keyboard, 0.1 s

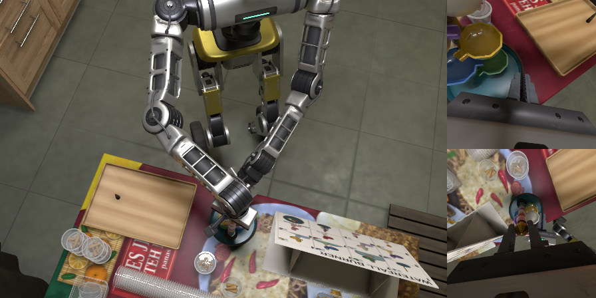R 31 1123 251, 0 100 0, -85 0 52, 25. L 0 1316 349, -59 71 -40, -55 1 83, 7. Camera 2070, 0 93 38, 100 0 0

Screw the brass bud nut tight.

R> z15 L> f1 z11
